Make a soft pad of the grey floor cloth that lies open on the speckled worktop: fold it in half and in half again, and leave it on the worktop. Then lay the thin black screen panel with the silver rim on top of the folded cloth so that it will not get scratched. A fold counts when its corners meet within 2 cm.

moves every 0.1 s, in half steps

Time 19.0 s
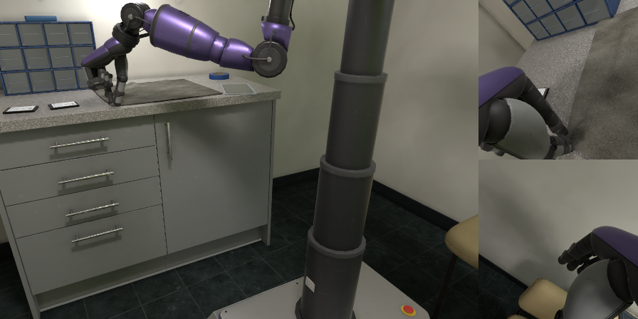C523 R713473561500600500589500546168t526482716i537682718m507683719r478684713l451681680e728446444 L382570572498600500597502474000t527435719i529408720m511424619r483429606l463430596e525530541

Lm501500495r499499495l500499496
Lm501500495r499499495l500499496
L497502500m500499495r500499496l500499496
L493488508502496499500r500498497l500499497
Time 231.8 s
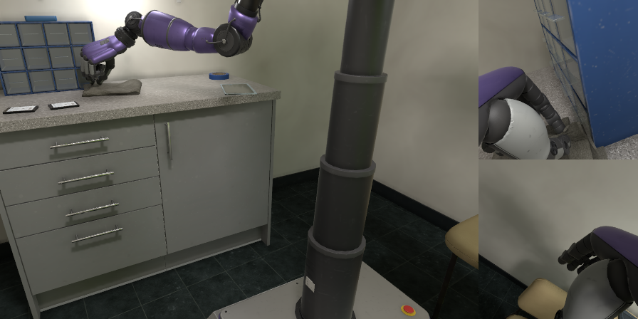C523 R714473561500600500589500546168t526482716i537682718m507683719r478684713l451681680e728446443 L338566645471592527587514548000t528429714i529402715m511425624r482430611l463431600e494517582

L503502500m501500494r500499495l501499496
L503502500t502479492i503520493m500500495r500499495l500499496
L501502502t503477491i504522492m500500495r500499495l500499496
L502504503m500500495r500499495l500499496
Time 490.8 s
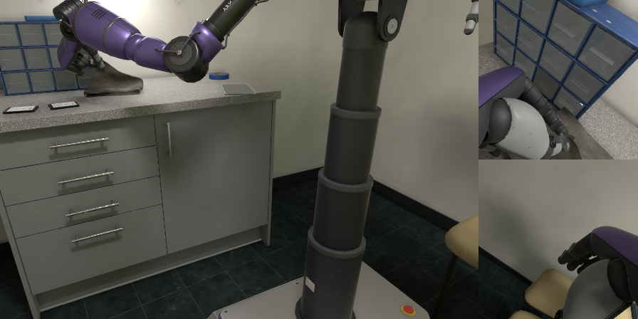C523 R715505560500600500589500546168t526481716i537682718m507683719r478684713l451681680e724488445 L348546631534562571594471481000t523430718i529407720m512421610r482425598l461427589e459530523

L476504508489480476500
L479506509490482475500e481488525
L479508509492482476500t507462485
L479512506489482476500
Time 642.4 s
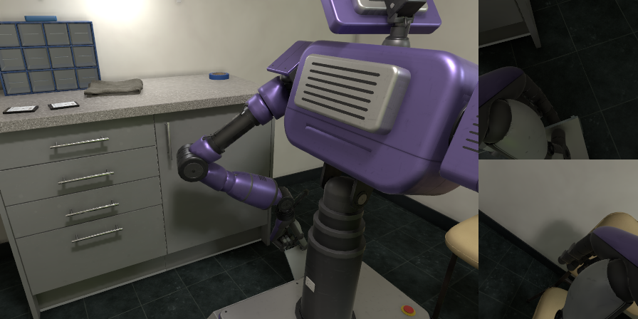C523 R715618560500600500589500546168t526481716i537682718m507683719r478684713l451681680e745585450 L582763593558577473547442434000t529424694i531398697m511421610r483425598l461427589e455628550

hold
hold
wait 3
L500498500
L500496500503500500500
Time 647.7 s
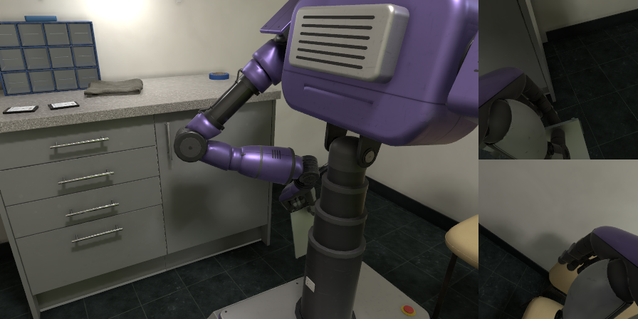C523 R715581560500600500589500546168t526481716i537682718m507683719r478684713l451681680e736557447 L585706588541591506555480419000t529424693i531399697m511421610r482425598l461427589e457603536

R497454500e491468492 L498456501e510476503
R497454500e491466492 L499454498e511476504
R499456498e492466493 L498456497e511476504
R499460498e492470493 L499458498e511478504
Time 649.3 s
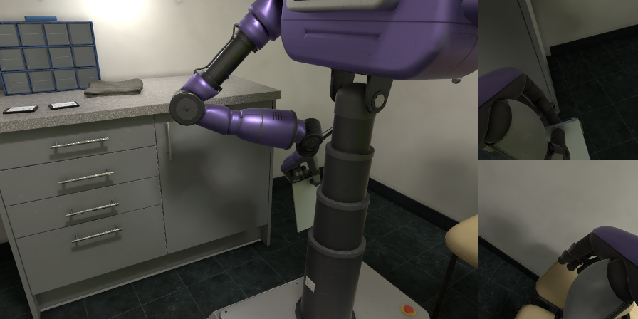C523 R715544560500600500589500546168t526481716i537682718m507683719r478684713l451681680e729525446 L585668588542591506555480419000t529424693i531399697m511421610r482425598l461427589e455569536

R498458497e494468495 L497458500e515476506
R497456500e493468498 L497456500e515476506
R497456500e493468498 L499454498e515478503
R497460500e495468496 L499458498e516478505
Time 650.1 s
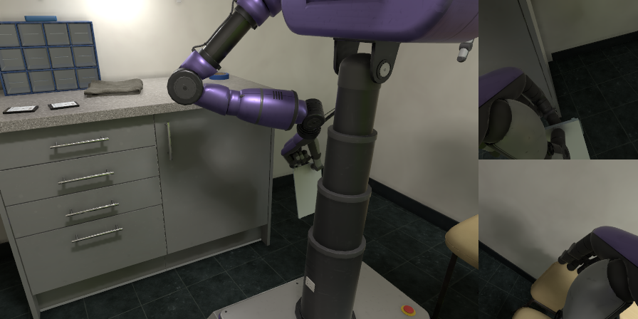C523 R714526560500600500589500546168t526481716i537682718m507683719r478684713l451681680e726509446 L584650588541591506555480419000t529424693i531399697m511421610r482425598l461427589e455552536

R499462498e496466495 L499460498e516480505
R499464498e498466494 L499464498e518480507
R496470498e497468492 L497470500e521480507
R496476498e498476494 L497476500e519488505
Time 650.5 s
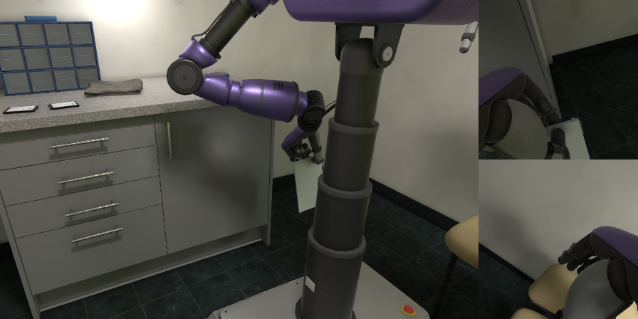C523 R715519560500600500589500546168t526481716i537682718m507683719r478684713l451681680e725502445 L585643588542591506555480419000t529424693i531399697m511421610r482425598l461427589e455543536

R497482500e499486496 L497482500e518500507
R497490500e500494497 L496490498e518510507
Lt503485493i503515493e519514505
hold
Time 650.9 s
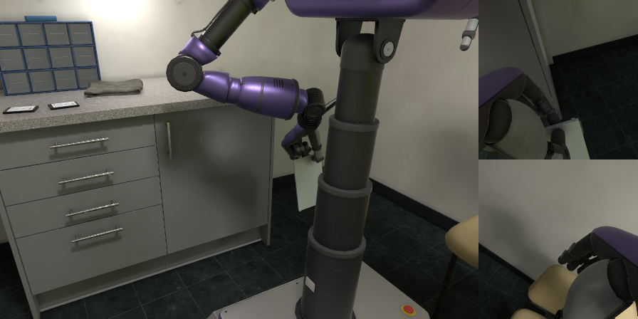C523 R715518560500600500589500546168t526481716i537682718m507683719r478684713l451681680e725499445 L584642588541591506555480419000t529424693i531399697m511421610r482425598l461427589e455541536

hold
hold
R499494498 L499496498
R498488497e500492497 L499490498e519510505
R496478498e500482497 L499478498e519500505
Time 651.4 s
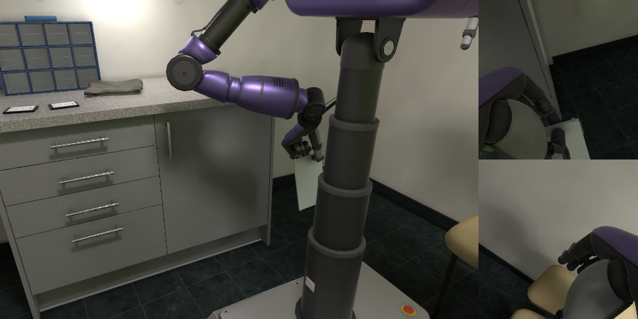C523 R715517560500600500589500546168t526481716i537682718m507683719r478684713l451681680e725499445 L584640588542591506555480419000t529424693i531399697m511421610r482425598l461427589e455540536

R497466500e499470498 L498466501e519488505
R497456500e499462498 L497458500e519480505
R496448498e500456500 L497450500e516476505
R496448498e500458500 L497448500e518478504
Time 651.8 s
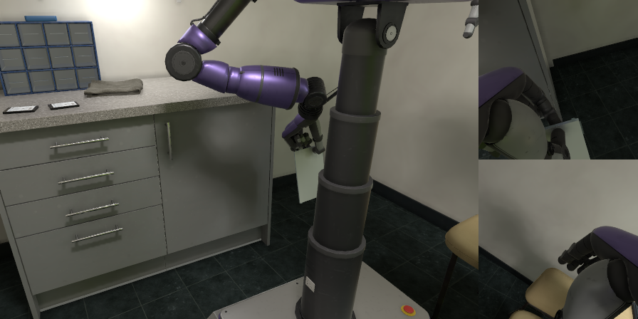C523 R715507560500600500589500546168t526481716i537682718m507683719r478684713l451681680e724491446 L584630588541591506555480419000t529424693i531399697m511421610r482425598l461427589e454532536

R496452498e499462498 L497452500e519480505
R497460500e499464496 L499460498e521480507
R499458498e499462496 L499460498e519480505
R499460498e502462496 L499460498e519480505
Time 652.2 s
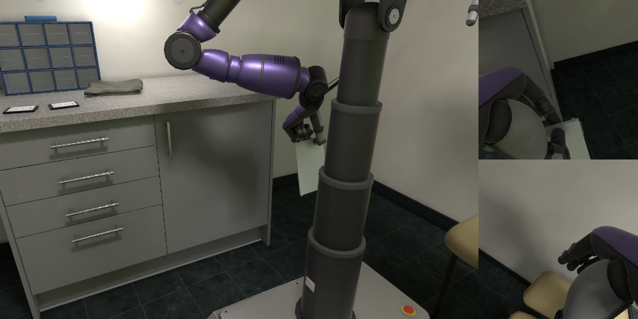C523 R715497560500600500589500546168t526481716i537682718m507683719r478684713l451681680e724482446 L584621588541591506555480419000t529424693i531399697m511421610r482425598l461427589e454523536

R498462497e501464494 L497460500e521480507
R496460498e499464496 L497460500e521480507
R497456500e500460497 L499458498e519480505
R496458498e500460497 L499458498e521480504
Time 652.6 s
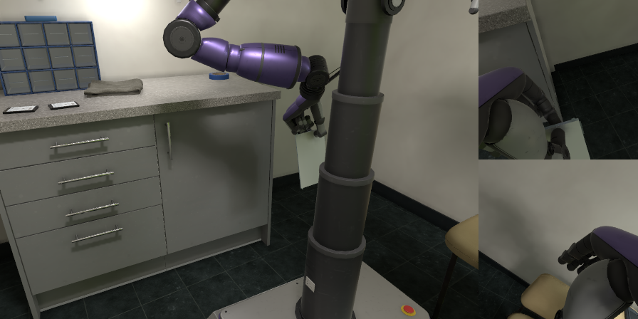C523 R715489560500600500589500546168t526481716i537682718m507683719r478684713l451681680e724473446 L584612588541591506555480419000t529424693i531399697m511421610r482425598l461427589e454514536

R496456498e500460497 L497456500e521480504
R496458498e500460497 L497458500e521480507
R498460497e502462496 L497460500e522480508
R498460497e501462494 L499460498e521480507
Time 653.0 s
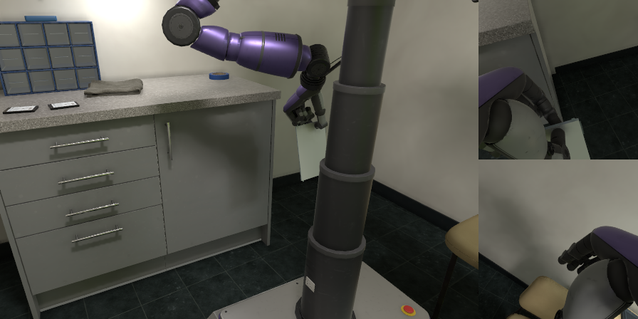C523 R715480560500600500589500546168t526481716i537682718m507683719r478684713l451681680e723464446 L584604588541591506555480419000t529424693i531399697m511421610r482425598l461427589e454505536

R498458497e502460496 L499458498e522480506
R498462497e502462496 L496462498e522482506
R496472498e499468493 L496472498e525484509
R497484500e501480494 L497484500e525498509
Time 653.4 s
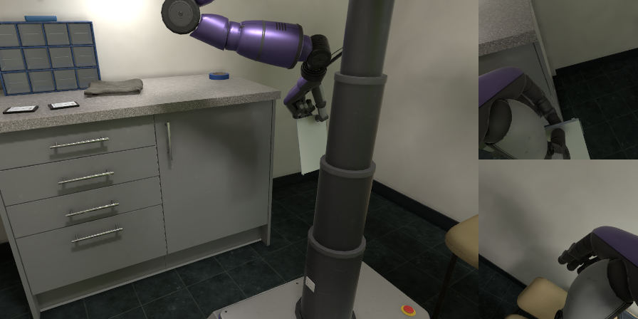C523 R715473560500600500589500546168t526481716i537682718m507683719r478684713l451681680e723456445 L584596588541591506555480419000t529424693i531399697m511421610r482425598l461427589e454497536

hold
hold
hold
hold
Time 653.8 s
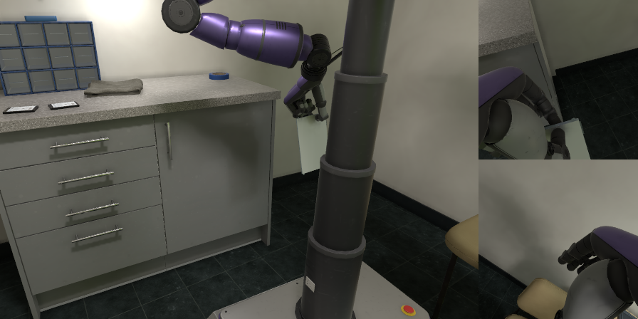C523 R715473560500600500589500546168t526481716i537682718m507683719r478684713l451681680e723455445 L584596588541591506555480419000t529424693i531399697m511421610r482425598l461427589e454496536

hold
L503494508501500502500
L510490520
L514486532502500503500
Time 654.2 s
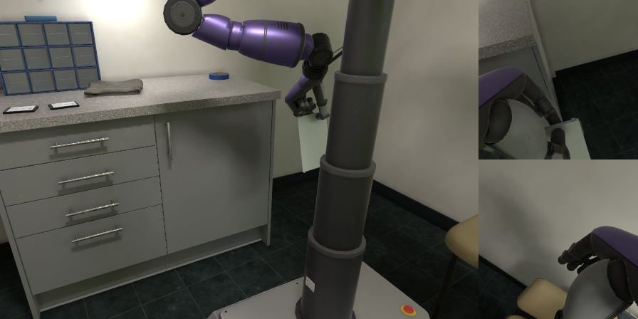C523 R715473560500600500589500546168t526481716i537682718m507683719r478684713l451681680e723455445 L586595591541591507555481419000t529424693i531399697m511421610r482425598l461427589e455497537

L521484540504500505500e549546528
L525482549505500506500e559552533
L530478555506498505500e565554535
L533474563508498507500e570556542
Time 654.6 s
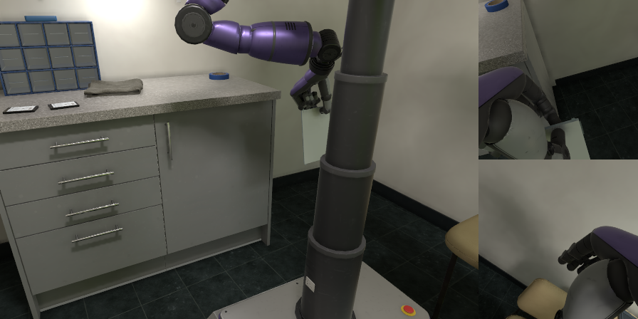C523 R715473560500600500589500546168t526481716i537682718m507683719r478684713l451681680e723455445 L592591603537592511556487418000t529424693i531399697m511421610r482425598l461427589e462504542

L535472569508500507500e577556547
L536472573508500507500e581556549
L538472572509500508500e585554551
L538472572509498508500e586548552
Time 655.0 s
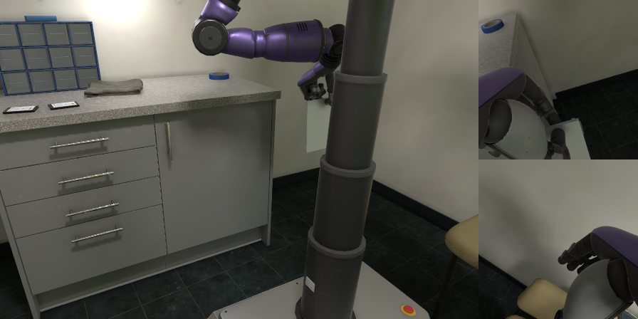C523 R715473560500600500589500546168t526481716i537682718m507683719r478684713l451681680e723455445 L600586619531594516557495418000t529424693i531399697m511421610r482425598l461427589e474512551

L538472572509498505500e584544553
L538472572509500505500e583540555
L535470571511500507500e584536556
L531464572511498507500e581528556
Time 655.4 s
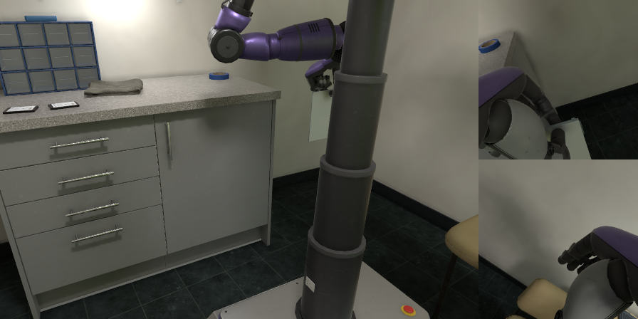C523 R715473560500600500589500546168t526481716i537682718m507683719r478684713l451681680e723455445 L608580636526594522557503418000t529424693i531399697m511421610r482425598l461427589e487519561

L525462572509498505500e574522556
L514454567509498505500e561516556
L499448564509498505500
L487440561509498505500
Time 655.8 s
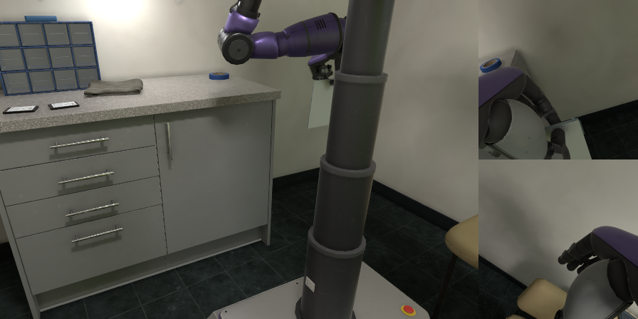C523 R715473560500600500589500546168t526481716i537682718m507683719r478684713l451681680e723455445 L610570652521594528559511420000t529424693i531399697m511421610r482425598l461427589e496520571

L480438556508498504500
L478436553510496503500e525498549
L475438552511496504500e526498546
L473438554509496505500e539512511
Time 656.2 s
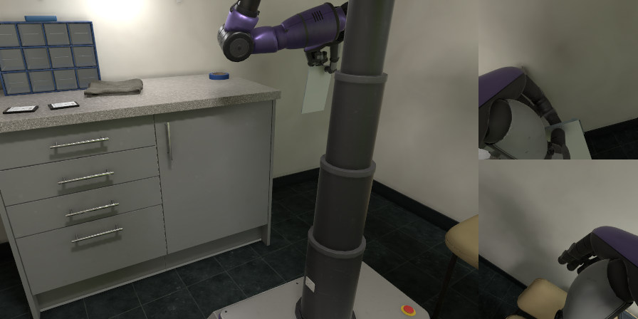C523 R715473560500600500589500546168t526481716i537682718m507683719r478684713l451681680e723455445 L606557663518593533560516421000t529424693i531399697m511421610r482425598l461427589e496519579

L472438552509496505500e552524482
L474436551511496504500e558526480
L476440547512496506500e564526475
L484464528e556522484
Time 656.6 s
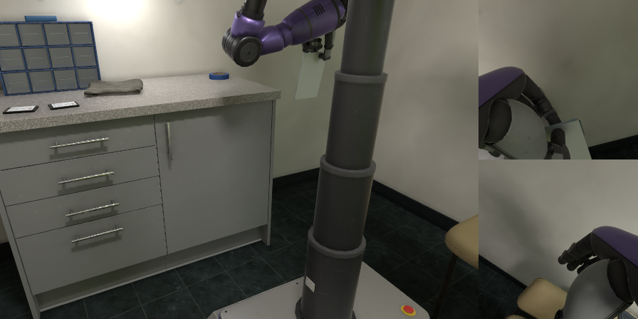C523 R715473560500600500589500546168t526481716i537682718m507683719r478684713l451681680e723455445 L600543676514592537560522423000t529424693i531399697m511421610r482425598l461427589e502522573

L493490508508496501500
hold
hold
hold
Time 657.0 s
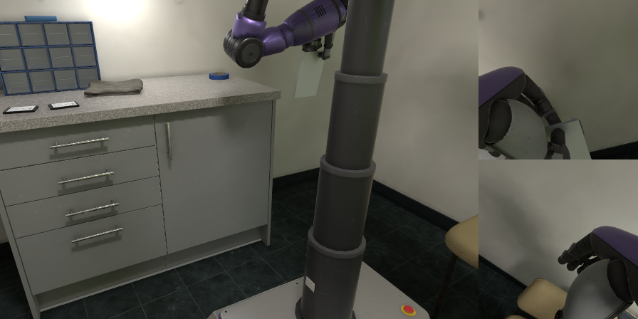C523 R715473560500600500589500546168t526481716i537682718m507683719r478684713l451681680e723455445 L600542676513591540561524425000t529424693i531399697m511421610r482425598l461427589e503523571

hold
L496498498
Lt504484492i502514494
L496498498
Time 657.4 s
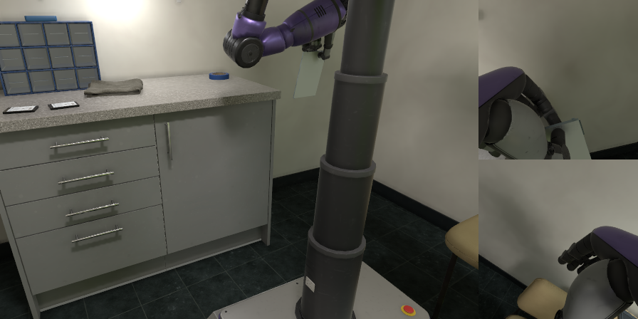C523 R715473560500600500589500546168t526481716i537682718m507683719r478684713l451681680e723455445 L600542676513591540561525425000t529424693i531399697m511421610r482425598l461427589e503523571

hold
hold
L486472521502498503500
L476444544506496505500e546506530
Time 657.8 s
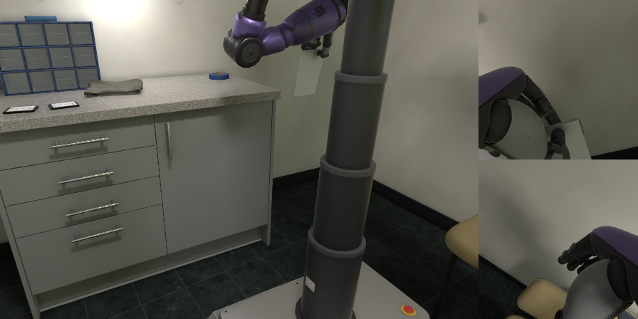C523 R715473560500600500589500546168t526481716i537682718m507683719r478684713l451681680e723455445 L598539680511590542561527426000t529424694i531399698m511421610r482425598l461427589e503523572

L473432554506498505500e556510523
L472438552506496505500e547506534
L465438550508494504500e537502542
L457440546511492504500e548508516
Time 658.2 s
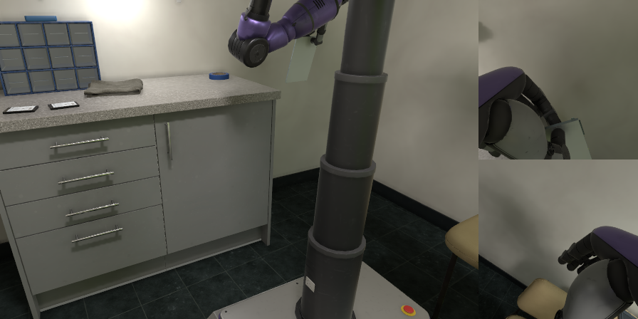C523 R715473560500600500589500546168t526481716i537682718m507683719r478684713l451681680e723455445 L591525692508589546562531428000t529424694i531399698m511421610r482425598l461427589e508523576

L443450534509490505500e538510503
L430460521508488504500e518504504
L420470511508486504500e526512478
L415480505508486504500e524514472
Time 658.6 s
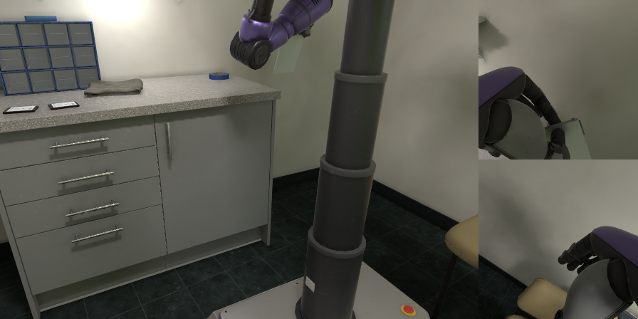C523 R715473560500600500589500546168t526481716i537682718m507683719r478684713l451681680e723455445 L578517697503588548566534433000t529424694i531399698m511421610r482425598l461427589e510525572

R496498498 L413486499507484502500e505506486
L412488497505482504500e493498498
L410488499505482506500e492496503
L410488499504484505500e495498506
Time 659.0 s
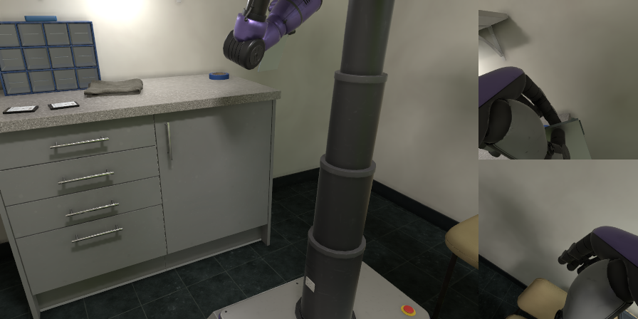C523 R715473560500600500589500546168t526481716i537682718m507683719r478684713l451681680e723455445 L556514697496586551573537443000t529424694i531399698m511421610r482425598l461427589e504524566

L413488499504484505500e496498508
L414488496502484506500e496498511
L414488496502484506500e497496512
L413490499501484504500e498498514
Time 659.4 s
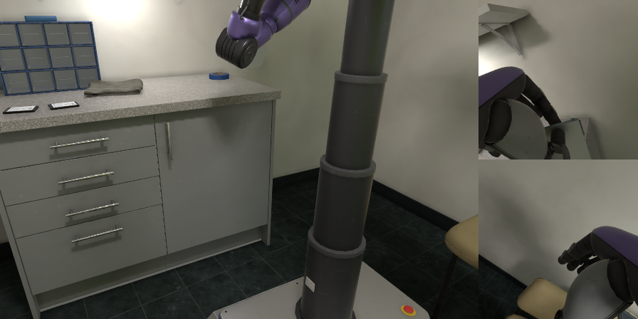C523 R715473560500600500589500546168t526481716i537682718m507683719r478684713l451681680e723455445 L537511697490585551578539451000t529424694i531399698m511421610r482425598l461427589e497523562

L416488499502484503500e499498516
L420490498502484506500e501498517
L429490497502486506500e502498519
L440490498501488504500e504498522
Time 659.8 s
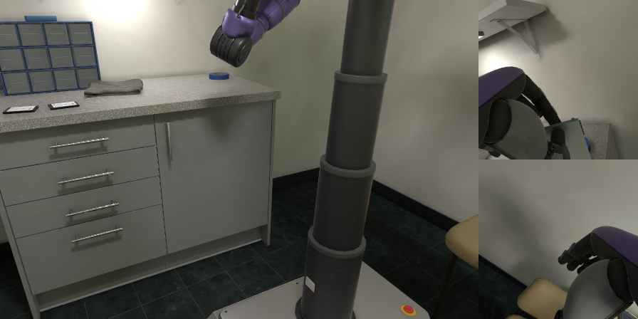C523 R715473560500600500589500546168t526481716i537682718m507683719r478684713l451681680e723455445 L520509697484585551582540459000t529424694i531399698m511421610r482425598l461427589e493521559

L450492498501490504500e508500524
L460494498502490503500e510502525
L479498499e514504527
L492500499
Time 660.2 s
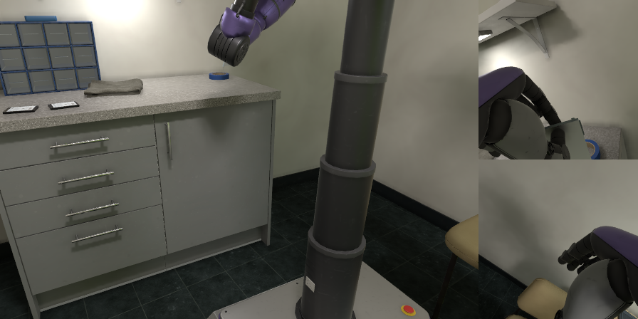C523 R715473560500600500589500546168t526481716i537682718m507683719r478684713l451681680e723455445 L514508697482584551583541463000t529424694i531399698m511421610r482425598l461427589e491520558

hold
L499500498500498503500
hold
L497498500
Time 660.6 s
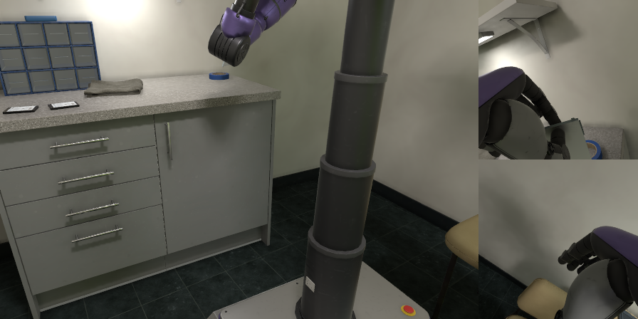C523 R715473560500600500589500546168t526481716i537682718m507683719r478684713l451681680e723455445 L514508697480584551583542464000t529424694i531399698m511421610r482425598l461427589e491520559

L496498498
L485500494500498500500
L470500488501496502500
L458500482502492503500
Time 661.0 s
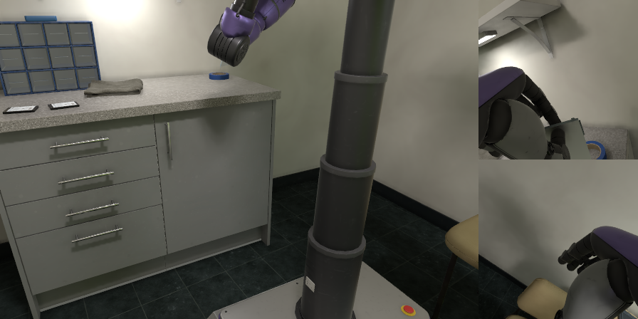C523 R715473560500600500589500546168t526481716i537682718m507683719r478684713l451681680e723455445 L510508696478584550584543466000t529424694i531399698m511421610r482425598l461427589e490520557

L448500479501490504500e501500504
L440504475501488504500e494498502
L431504473502486506500e496498498
L424504470502484506500e499500496
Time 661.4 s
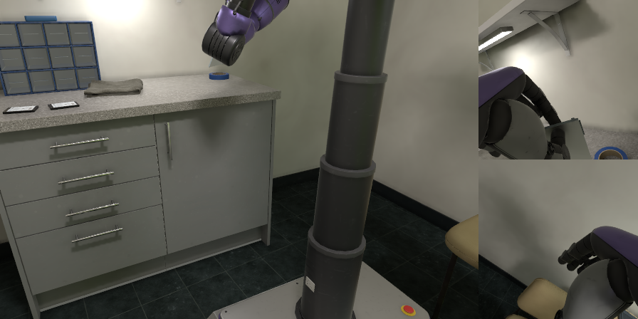C523 R715473560500600500589500546168t526481716i537682718m507683719r478684713l451681680e723455445 L496508690471582549585545474000t529424694i531399698m511421610r482425598l461427589e486519551

L420502468501482507500e498498497
L417504468501482507500e499498498
L417504468502480509500e497498500
L418504470502480509500e498500501
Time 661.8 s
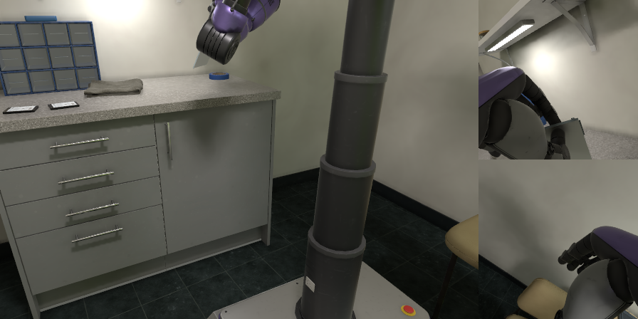C523 R715473560500600500589500546168t526481716i537682718m507683719r478684713l451681680e723455445 L477509683462580546586549486000t529424694i531399698m511421610r482425598l461427589e482517543

L417502468502480509500e500500503
L417502468502482509500e501502504
L418504470502482509500e499500506
L417506468501480507500e499500508
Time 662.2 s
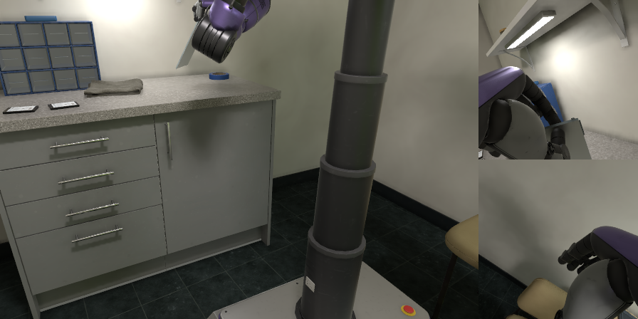C523 R715473560500600500589500546168t526481716i537682718m507683719r478684713l451681680e723455445 L459510676453578542585553498000t529424694i531399698m511421610r482425598l461427589e479515537

L418506470501480507500e499500508
L418508470502482509500e497500510
L417508471500482510500e497500510
L417510471499482508500e497500512
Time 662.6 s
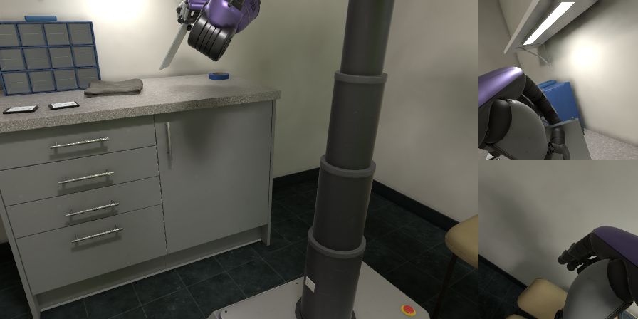C523 R715473560500600500589500546168t526481716i537682718m507683719r478684713l451681680e723455445 L440511670444575536582557509000t529424694i531399698m511421610r482425598l461427589e477513532

L418512472499482508500e497500512
L418514472499484508500e495500514
L418512472500484510500e493498513
L418512472500484510500e494498515
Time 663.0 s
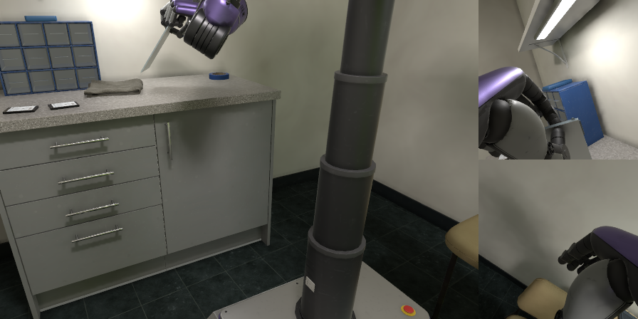C523 R715473560500600500589500546168t526481716i537682718m507683719r478684713l451681680e723455445 L424514664438573530578560517000t529424694i531399698m511421610r482425598l461427589e474511530

L418514472499484508500e496500518
L418514472499484508500e493500521
L419514474499484508500e492500522
L419514474499484508500e493498523
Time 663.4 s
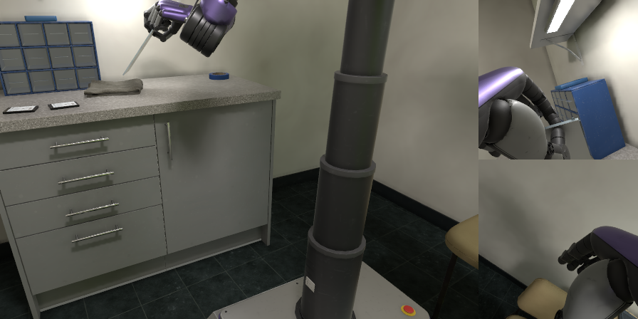C523 R715473560500600500589500546168t526481716i537682718m507683719r478684713l451681680e723455445 L403517657431569521572564527000t529424694i531399698m511421610r482425598l461427589e472509529

L418514475499486508500e494498525
L419520477497486510500e493500523
L424528478497488510500e494500525
L433532481497490510500e497502522
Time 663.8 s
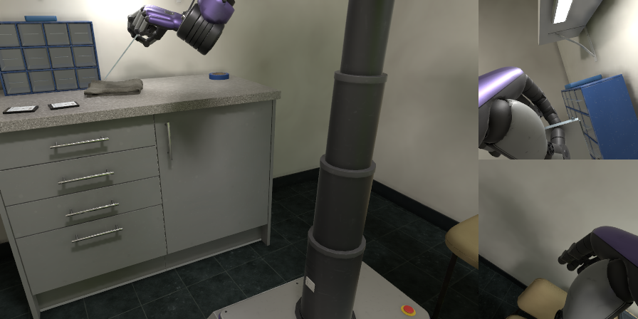C523 R715473560500600500589500546168t526481716i537682718m507683719r478684713l451681680e723455445 L385522651425565513565569533000t529424694i531399698m511421610r482425598l461427589e469507531

L442534487499492508500e499502521
L454532490499494508500e499502521
L463528491
L472522494498498504500
